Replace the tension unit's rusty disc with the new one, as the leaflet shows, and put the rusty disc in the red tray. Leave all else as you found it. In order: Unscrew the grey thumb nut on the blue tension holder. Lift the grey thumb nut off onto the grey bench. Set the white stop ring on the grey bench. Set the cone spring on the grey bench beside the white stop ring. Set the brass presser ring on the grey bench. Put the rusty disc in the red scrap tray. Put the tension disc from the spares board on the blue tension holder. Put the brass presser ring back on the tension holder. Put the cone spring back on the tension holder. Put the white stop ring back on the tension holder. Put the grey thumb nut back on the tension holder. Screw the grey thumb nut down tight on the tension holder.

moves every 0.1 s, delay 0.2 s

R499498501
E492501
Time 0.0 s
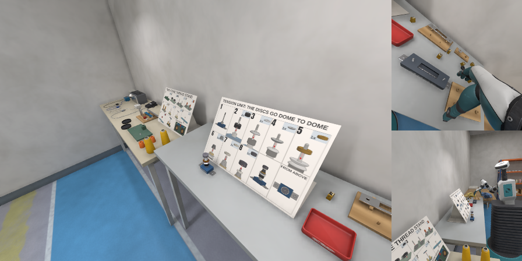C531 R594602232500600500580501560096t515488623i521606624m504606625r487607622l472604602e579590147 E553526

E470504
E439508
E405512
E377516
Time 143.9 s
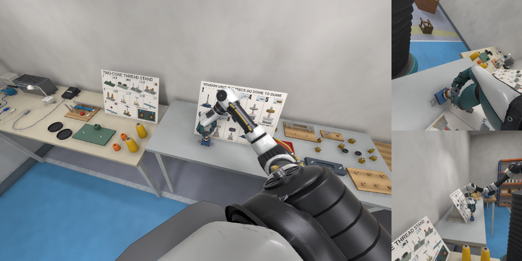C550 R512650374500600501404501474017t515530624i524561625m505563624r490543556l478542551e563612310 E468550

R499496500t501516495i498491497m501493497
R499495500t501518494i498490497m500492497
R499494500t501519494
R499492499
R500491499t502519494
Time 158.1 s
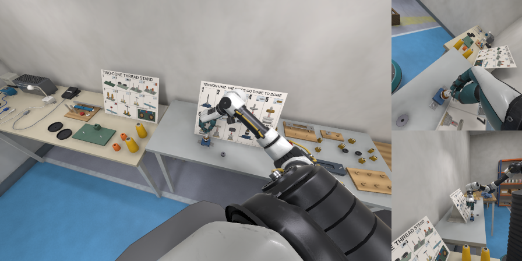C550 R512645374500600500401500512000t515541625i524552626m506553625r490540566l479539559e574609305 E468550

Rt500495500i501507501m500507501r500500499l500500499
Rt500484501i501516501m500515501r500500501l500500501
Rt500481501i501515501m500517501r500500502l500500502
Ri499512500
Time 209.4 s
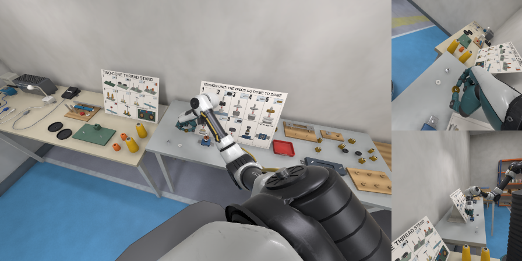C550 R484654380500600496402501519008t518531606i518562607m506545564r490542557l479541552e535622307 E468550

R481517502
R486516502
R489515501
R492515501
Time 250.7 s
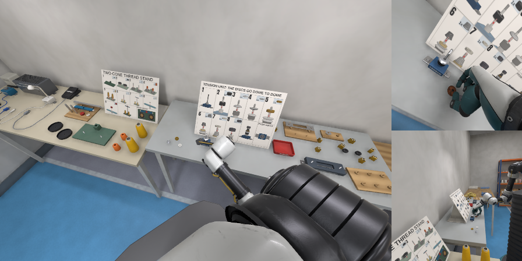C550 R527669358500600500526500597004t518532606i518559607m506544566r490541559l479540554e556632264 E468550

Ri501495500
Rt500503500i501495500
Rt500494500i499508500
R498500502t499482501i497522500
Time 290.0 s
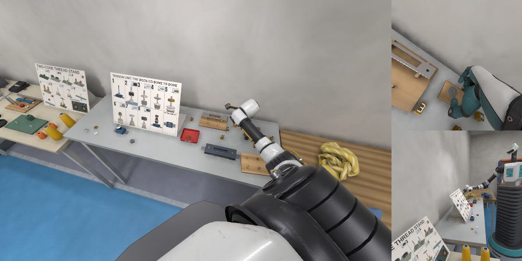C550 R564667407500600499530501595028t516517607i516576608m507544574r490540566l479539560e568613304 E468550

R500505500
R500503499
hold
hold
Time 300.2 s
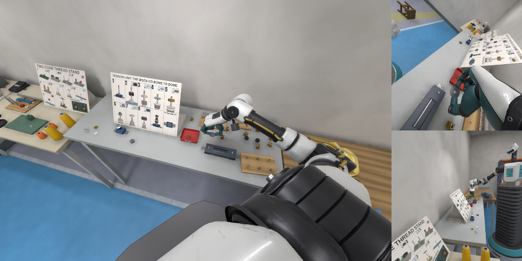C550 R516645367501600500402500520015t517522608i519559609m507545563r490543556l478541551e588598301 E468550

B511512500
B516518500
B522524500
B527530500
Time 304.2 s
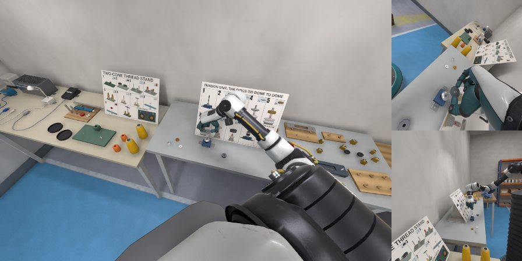C550 R511646372501600497402502520015t516522608i519559609m507545563r490543556l478541551e575609303 E468550

hold
hold
R499500499
R499502499
R499504499
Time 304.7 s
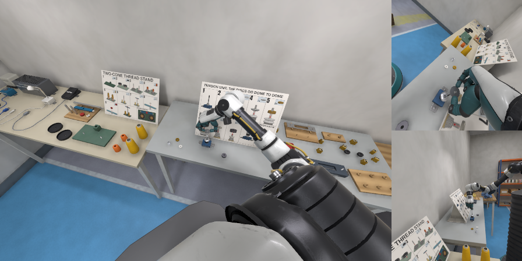C550 R511646373502600496402503520015t516522608i519559609m507545563r490543556l478541551e572611304 E468550

R500504500
R500504500
R500505499
R500505499t500503497i500494497
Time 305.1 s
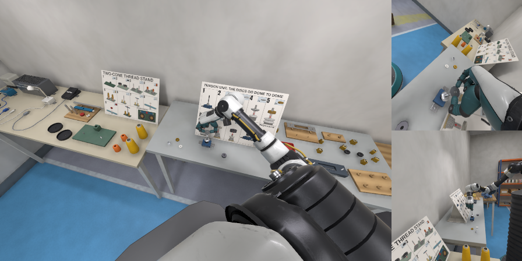C550 R511648373502600496402503520015t516522608i519559609m507545563r490543556l478541551e572611303 E468550

R499505499
R499503499
R499502499
hold
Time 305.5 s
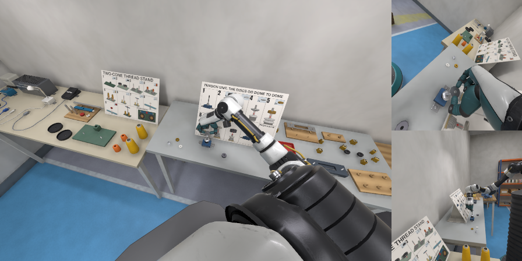C550 R511651373502600496402503520015t517522607i518560609m507545563r490543556l478541551e571612303 E468550

hold
R499499499
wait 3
R500499499
hold
R500499499
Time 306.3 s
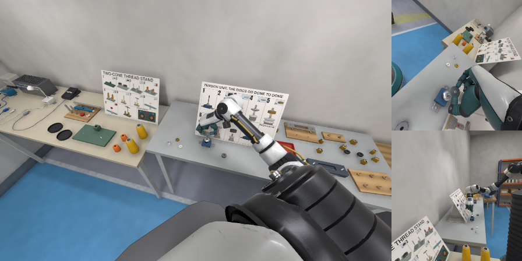C550 R511652373502600496402503520015t517522607i518560609m507545563r490543556l478541551e570613302 E468550

R500499499
hold
R500499499
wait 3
R499499499
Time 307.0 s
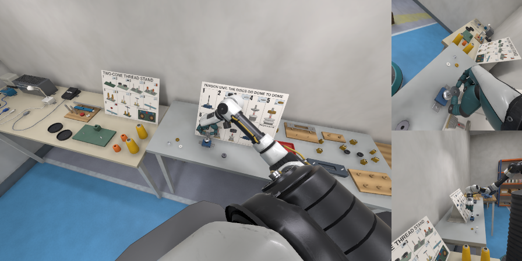C550 R511652373502600496402503520015t517522607i518560609m507545563r490543556l478541551e571613302 E468550

hold
R499500499
R499500500
R499501500
hold
R499501499t499502499
R499501499
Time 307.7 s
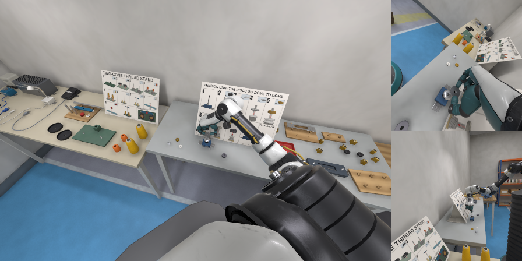C550 R511653373502600496402503520015t517522607i518560609m507545563r490543556l478541551e570613302 E468550

hold
R499500499
hold
R500500499
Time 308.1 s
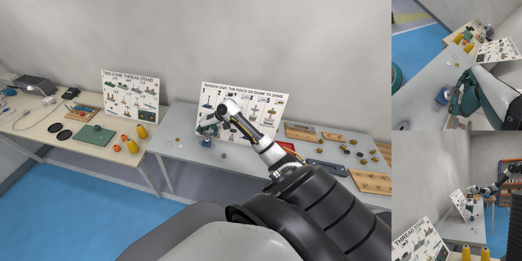C550 R511653373502600496402503520015t516522607i518560609m507545563r490543556l478541551e570614302 E468550

hold
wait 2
R499500499
R499501499
R499502499
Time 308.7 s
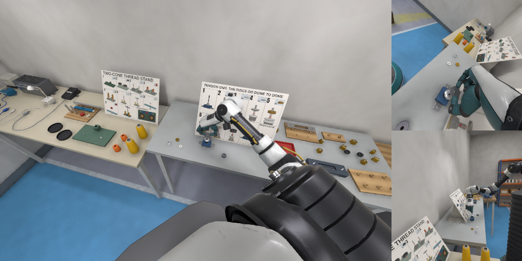C550 R511654373502600496402503520015t516522607i518560609m507545563r490543556l478541551e570614302 E468550

R499502499
R499503499
R499503499
R499504499
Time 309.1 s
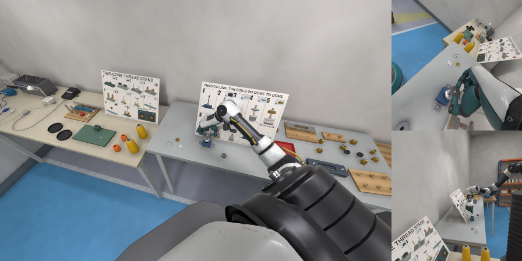C550 R511655373502600496402503520015t516522607i518560609m507545563r490543556l478541551e570614301 E468550

R499504499
R499504499
R499504500
R499504500
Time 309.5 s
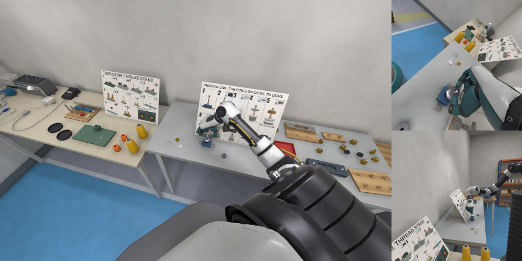C550 R511657373502600496402503520015t516522607i518560609m507545563r490543556l478541551e569615301 E468550

R499504499
R499503499
R500503498
R500502499
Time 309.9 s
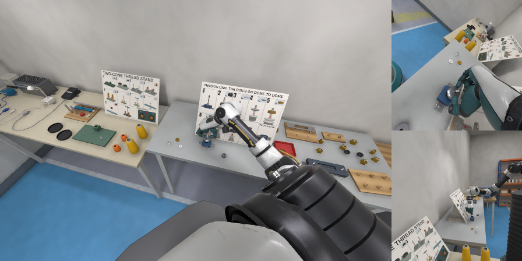C550 R511659373502600496402503520015t516522607i518560609m507545563r490543556l478541551e568616300 E468550

R500503499
R499502499
R499502500
Rt498502498i501493496
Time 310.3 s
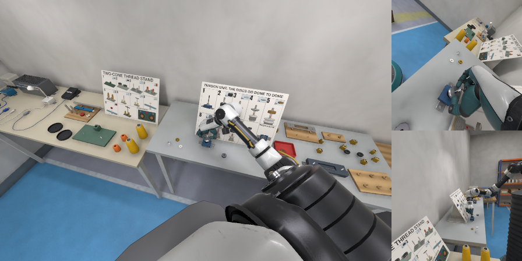C550 R511661373502600496402503520015t516522607i518560609m507545563r490543556l478541551e567617300 E468550

hold
hold
Rt500501499i501496498
Rt501500500i500500501
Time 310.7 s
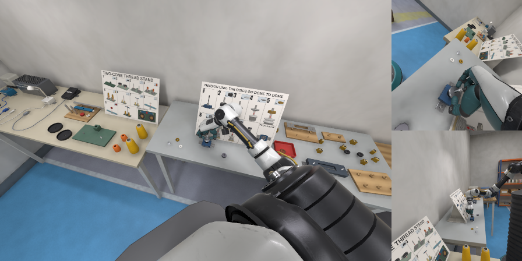C550 R511662373502600496402503520015t516522607i518560609m507545563r490543556l478541551e567617300 E468550

Rt500498500i500502500
Rt499496500i499505500
Rt498490504i498517499m500499503r500499502l500499502
Rt499494501i498515499m500499507r500496503l501497503
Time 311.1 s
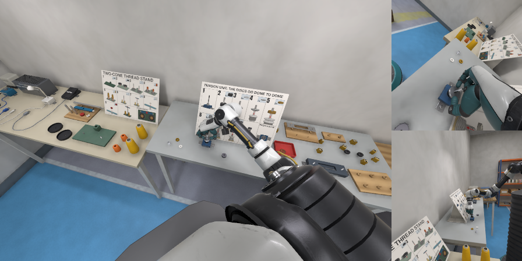C550 R511662373502600496402503520017t516521607i518561609m507545563r490543556l478541551e567617300 E468550

Rt501500499i499510499m500499508r500499505l500498505
Rt501504497m500500506r500499503
Rm499500505r500501505l500500502
Rl501500502
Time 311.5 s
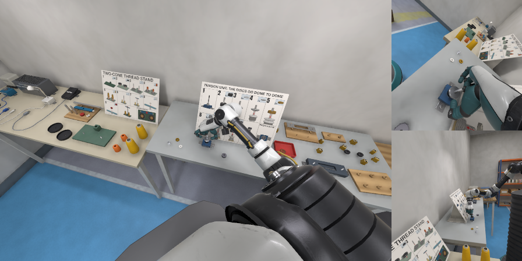C550 R511662373502600496402503520029t516516608i516576608m507543570r490541560l478539555e566617300 E468550

Rr500501503
Rm500500501r500500502l500500502
Rl500500502
hold
R500498499r500499501
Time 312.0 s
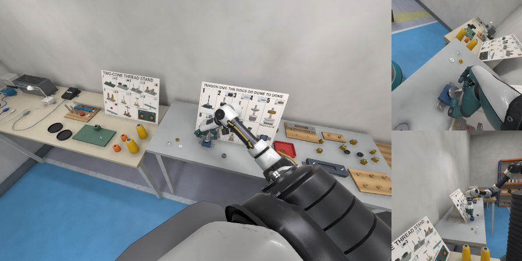C550 R511662373502600496402503520027t516518607i516576608m506543574r490541565l479539558e566617300 E468550

hold
R501496499
R501495499
R501493499
R500492499
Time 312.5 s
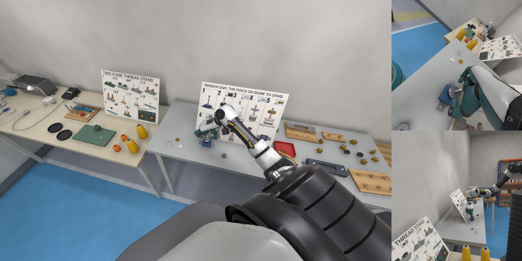C550 R512662373502600496402503520027t516518607i516576608m506543574r490540566l479539559e567617300 E468550

R499488499
R499485499
R499481500
R500480500
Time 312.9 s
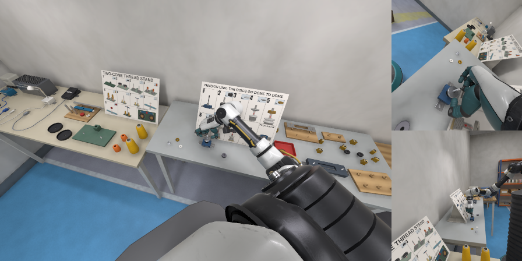C550 R512659373502600496402503520027t516518607i516576608m506543574r490540566l479539559e569615300 E468550

R500481499
R500483499
R499489499
hold
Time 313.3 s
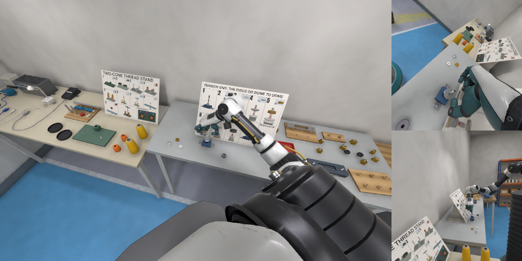C550 R512652373502600497402503520027t516518607i516576608m506543574r490540566l479539559e572612302 E468550

R499498499
hold
hold
R495496500i500499500
R489494501t500501500
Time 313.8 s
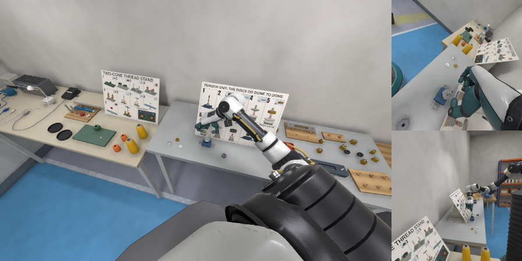C550 R512649373502600496402503520027t516518607i516576608m506543574r490540566l479539559e573611303 E468550

R483492503t500504499i500497499m500500499r500500499l500500499
R480493504501500500500t500501500i500499500m500501500r499500500l500500501
R477494504t500502499i500497499m500500499r500500499l500500499
R475496504t500499500i500499500m500500501r500500501l500500501
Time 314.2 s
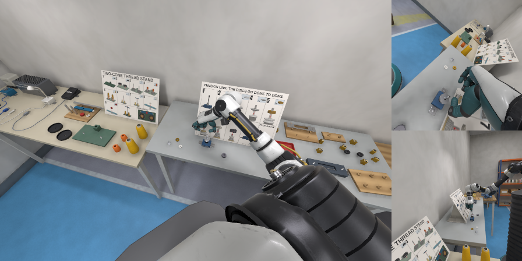C550 R508647374502600496402502520024t516520606i516574607m506543574r490540565l479539559e568613304 E468550

R471500505501500500500t500502500i500497499m500500499r500500499l500500499
R468505505t500499501i500500501m500500501r500500501l500500501
R464509506502500501500t500502500i500498500m500500499r500500499l501500499
R462512506t501499500i500500501m500500501r500500501l501500501
